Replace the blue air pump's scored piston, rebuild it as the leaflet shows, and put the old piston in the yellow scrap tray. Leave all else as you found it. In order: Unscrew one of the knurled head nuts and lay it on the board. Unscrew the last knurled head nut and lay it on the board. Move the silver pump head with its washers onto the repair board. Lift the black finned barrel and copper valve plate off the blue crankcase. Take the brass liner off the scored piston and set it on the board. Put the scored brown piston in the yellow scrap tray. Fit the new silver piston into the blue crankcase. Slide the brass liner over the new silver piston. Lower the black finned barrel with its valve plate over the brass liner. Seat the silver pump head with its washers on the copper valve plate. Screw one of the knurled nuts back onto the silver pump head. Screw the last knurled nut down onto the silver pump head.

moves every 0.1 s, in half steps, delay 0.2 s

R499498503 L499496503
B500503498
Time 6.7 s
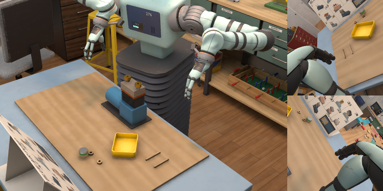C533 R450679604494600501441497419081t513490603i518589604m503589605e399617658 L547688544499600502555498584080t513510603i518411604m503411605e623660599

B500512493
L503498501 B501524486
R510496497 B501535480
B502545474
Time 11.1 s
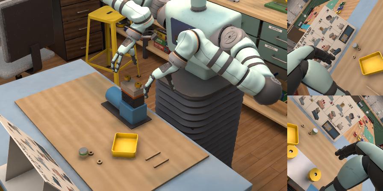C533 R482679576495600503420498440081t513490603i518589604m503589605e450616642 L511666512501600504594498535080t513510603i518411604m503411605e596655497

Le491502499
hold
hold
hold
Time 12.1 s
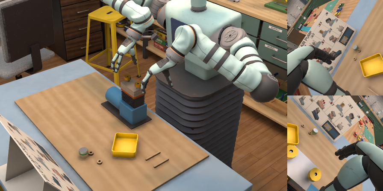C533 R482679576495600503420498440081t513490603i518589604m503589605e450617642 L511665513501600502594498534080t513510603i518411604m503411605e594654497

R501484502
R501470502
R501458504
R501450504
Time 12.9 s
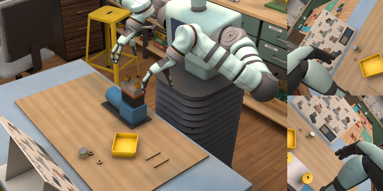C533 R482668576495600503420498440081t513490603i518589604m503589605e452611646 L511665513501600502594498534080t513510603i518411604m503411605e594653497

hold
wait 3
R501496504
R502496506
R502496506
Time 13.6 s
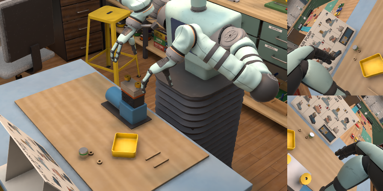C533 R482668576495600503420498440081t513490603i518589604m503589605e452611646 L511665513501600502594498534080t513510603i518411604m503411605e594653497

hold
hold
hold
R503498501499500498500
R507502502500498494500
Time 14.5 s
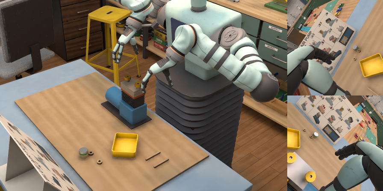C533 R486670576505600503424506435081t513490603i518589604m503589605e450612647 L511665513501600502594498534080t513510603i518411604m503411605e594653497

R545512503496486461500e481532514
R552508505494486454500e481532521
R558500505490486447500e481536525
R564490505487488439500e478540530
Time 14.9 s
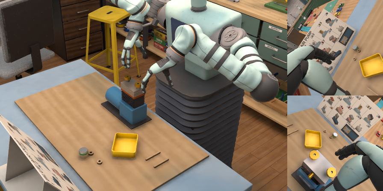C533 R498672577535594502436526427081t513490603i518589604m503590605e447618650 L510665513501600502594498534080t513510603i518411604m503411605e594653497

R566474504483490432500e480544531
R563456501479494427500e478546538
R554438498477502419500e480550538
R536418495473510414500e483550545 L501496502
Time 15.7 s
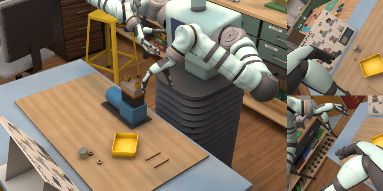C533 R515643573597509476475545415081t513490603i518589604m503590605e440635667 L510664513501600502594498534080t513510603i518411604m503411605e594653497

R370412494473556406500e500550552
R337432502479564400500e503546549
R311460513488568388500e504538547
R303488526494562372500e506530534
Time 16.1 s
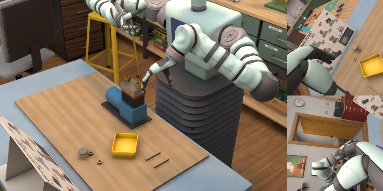C533 R486621570561441446473548417081t513490603i518589604m503590605e440644679 L510665513501600502594498534080t513510603i518411604m503411605e594653497

R316516534493550358500e505522522
R342538537487538349500e501518510
R373554535478530348500e500512500
R408564533471528352500e496514495
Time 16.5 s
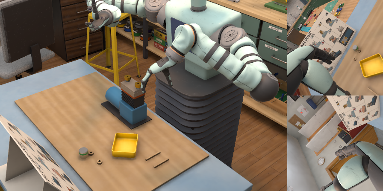C533 R437624578450432447508558419081t513490603i518589604m503590605e442649685 L510665513501600502594498534080t513510603i518411604m503411605e594653497

R437568534466528358500e498512492
R464570532465532366500e497506490
R485566532466536377500e498504492
R504560532469538388500e498506494
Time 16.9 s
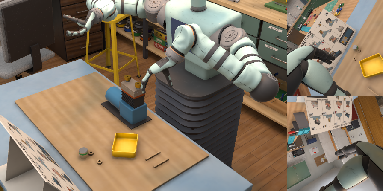C533 R422642585405495470528517406081t513490603i518589604m503590605e441651685 L510665513501600502594498534080t513510603i518411604m503411605e594653497

R516554531474538397500e498508494
R525546528477538407500e498508494
R533536525482538416500e498506494
R534526523486536423500e498504494
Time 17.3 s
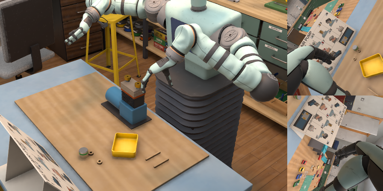C533 R427660593428569492494482402081t513490603i518589604m503590605e441652685 L510665513501600502594498534080t513510603i518411604m503411605e594653497

R536518522489534432500e500504492
R536512520493532444500e498506494
R533506517495528451500e498504494
R528504514498522459500e499504496
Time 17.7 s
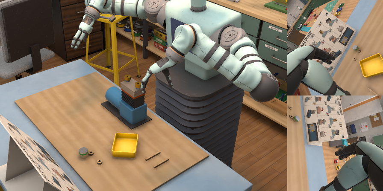C533 R436665598464593498464484408081t513490603i518589604m503590605e441653684 L510664513501600502594498534080t513510603i518411604m503411605e594653497

R523500512498518467500e499506498
R520498511501516475500e499504496
R515498508501512483500e499502496
R510498505499506490500e499502498
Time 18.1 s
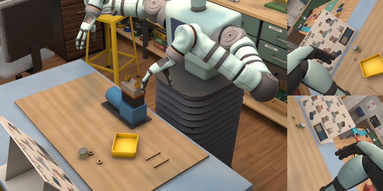C533 R443666600489599501448495415081t513490603i518589604m503590605e441653684 L510664513501600502594498534080t513510603i518411604m503411605e594653497

Re499504498
hold
R501496502
hold
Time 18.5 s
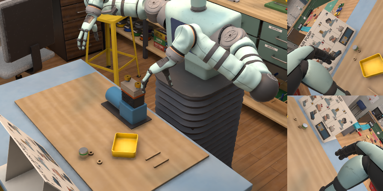C533 R444666601494600500445497416081t513490603i518589604m503590605e441654684 L510665513501600502594498534080t513510603i518411604m503411605e594653497

Lt500499501i500501501m500502500
L499498509501510502500t500493501i500507501m500507500
L495502516501522502500t500489501i500512501m500512500
L491506530500538500500t500486501i500511500m500512500
L486508544500556500500t500487500i500506499m500512500
L483510553500570500500t500488500i500507499m500512500
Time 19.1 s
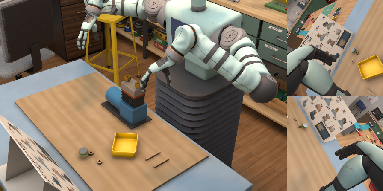C533 R444666601494600500445497416081t513490603i518589604m503590605e441654684 L509665516501600502597499522070t513502604i518421607m503419605e592657497

L480512558500580500500t500494500i500511500m500511500e442550508
L480514563500584500500t500494500m500505500e431548513
L480514563500584500500t500496500i500504500m500504500e428538516
L479514561500584500500t500498500m500501500e424526519
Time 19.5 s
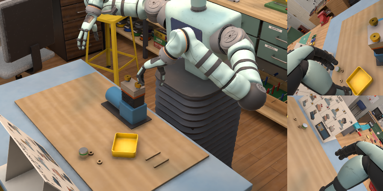C533 R444666601494600500445497416081t513490603i518589604m503590605e441653684 L504668528502600501594498467045t513490605i518431606m503433605e581666499

L479514561500584500500t500494499i500503499m500504499e421518522
L482512562500584500500t500499500i500502500m500501500e420510527
L480514563500584500500t500495500i500505500m500502500e419502529
L479514561500582500500t500501500i500499500m500499500e420496533
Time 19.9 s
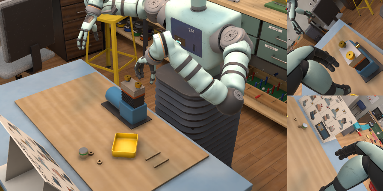C533 R444666601494600500445497416081t513490603i518589604m503590605e441653684 L498672544502600499548498412036t513485604i518436605m504436605e564670504

L482514558501580502500i500499500e423490536
L486518548501566502500e440496535
L490528536500546500500
L498530520500526500500
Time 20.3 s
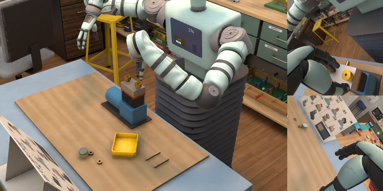C533 R444666601494600500445497416081t513490603i518589604m503590605e441653684 L494676556501600499495499400037t513485604i518436605m503435605e548669511

L502526506500510500500
L503514501
hold
L504498499
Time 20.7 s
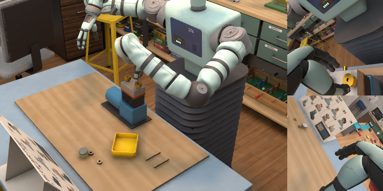C533 R444666601494600500445497416081t513490603i518589604m503590605e441653684 L493683560502600499478499402038t513486604i518436605m503435605e545672514

hold
hold
hold
hold
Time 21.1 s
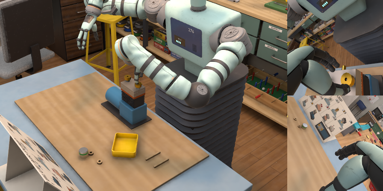C533 R444666601494600500445497416081t513490603i518589604m503590605e441653684 L493683560501600498478499402038t513486604i518436605m503435605e545672514

L503498497
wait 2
L502512499
L500526500t500497500i500503500m500502500
L500528500t500492500i500508500m500508500
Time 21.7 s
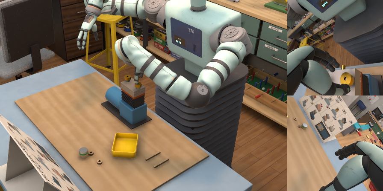C533 R444666601494600500445497416081t513490603i518589604m503590605e441653684 L493684559501600498478499402038t513486604i518436605m503435605e546673514

L500524500t500497500i500503500m500503500
L503514501t500494499i500503499
L503502501501494502500t501490498i500506498m500501499
L503496501500452500500t501483496i500512497m500505499e523532499
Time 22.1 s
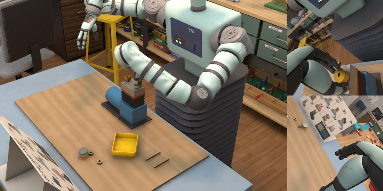C533 R444666601494600500445497416081t513490603i518589604m503590605e441653684 L492690559502600499478499402029t513481604i518440605m504440605e547677515

L504496499500408500500
L504496499500390500500t502486496i499510498m500505499e556550491
L504498501500386500500t503485496i499511497
L503498501500386500500i499512497m500504499e546522488
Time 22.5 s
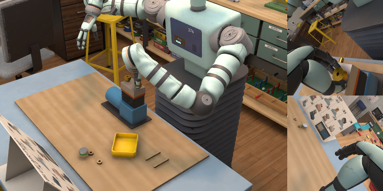C533 R444666601494600500445497416081t513490603i518589604m503590605e441653684 L492690558502600499536498407021t512476603i519442605m503443604e555685514

L503498501501386502500e532506488
L503498501501386502500e516482483
L503498501500386500500
L502498499502386499500e467422483
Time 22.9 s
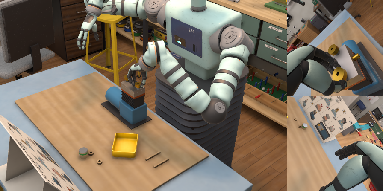C533 R444666601494600500445497416081t513490603i518589604m503590605e441654684 L493690558502600501591498458021t512476604i519442605m503444604e562685510

L501496502502384499500
L501496502502386499500
L500496500501394502500t503488497i499509498m500501500
L499496498498434501500t502496499i500503499
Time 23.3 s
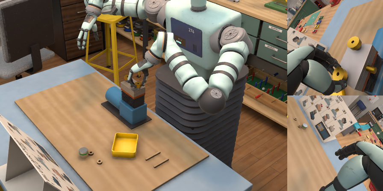C533 R444666601494600500445497416081t513490603i518589604m503590605e441654684 L494690558501600503590498543020t511477604i519443605m503444604e551661507

L499496498500486500500t501500500i500499500m500499500
L502498499502546499500t501500500i500497500m500498500e534562481
L504498499501592497500t501500500i500497500m500497500
L504498499500612500500t500501500i500497500m500497500
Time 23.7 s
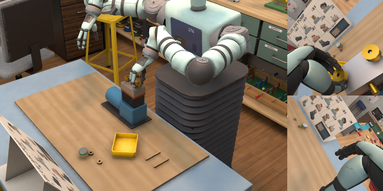C533 R444666601494600500445497416081t513490603i518589604m503590605e441654684 L494689558500600503578499563024t511479604i519442605m503443604e549653508

L504498499501614502500t500503499i500497500m500497500e571624499
L502498499501614502500i500498500
L500498500501614502500t500503500m500498500e528566514
L500498500501614502500t500503501i499499501m500498501
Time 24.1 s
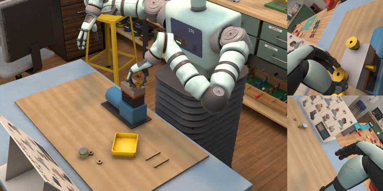C533 R444666601494600500445497416081t513490603i518589604m503590605e441653684 L494689557503600501598498483029t512481604i519439605m503440604e563677506

L500498500503614501500t501498501i499501501m500501501e476520518
L500496500502612499500t501495501i499504501m500503501
L503496501500612500500i500506500m500504500e445482519
L503496501501614502500t500495500i500507500m500505500
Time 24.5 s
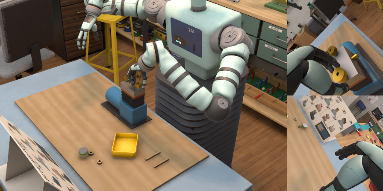C533 R444666601494600500445497416081t513490603i518589604m503590605e441654684 L493690558503600500550498413029t512481605i518439606m503440605e559682509

L503496501500606500500t500498499i500504499m500501500
L503496501498566501500t500493498i500506498m500501499
L502496499498516501500t501487496i499510497m501503499
L504498499500456500500t501482494i499512496m501505498e522526495
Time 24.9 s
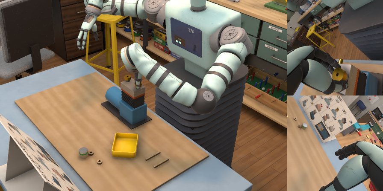C533 R444666601494600500445497416081t513490603i518589604m503590605e441653684 L492689559501600499483499401024t513479605i518442606m503443605e548674513

L506498498500408500500t501484495
L504496499500388500500t502485496m500504499e560542485
L502496499500384500500t503484496i500513497
L502496499501384502500e549512483
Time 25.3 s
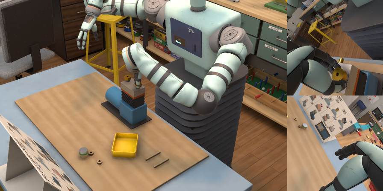C533 R444666601494600500445497416081t513490603i518589604m503590605e441653684 L492690559502600499535498407021t512477604i518442605m504443605e557681510

L502496499501386502500m500505498
L503496501503386501500e514474483
L503496501501384502500
L503496501500384500500e460428492
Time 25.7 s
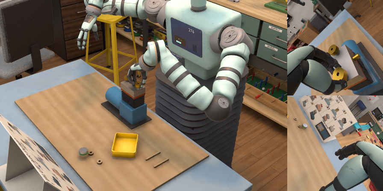C533 R444666601494600500445497416081t513490603i518589604m503590605e441654684 L493689558502600501595498468020t512477604i519443606m503444604e564679506

L503496501502386499500
L501496502503386501500
L500496500501392502500t503488496i499510497m500503499
L501496497498434501500t501496499i499503499m500501500
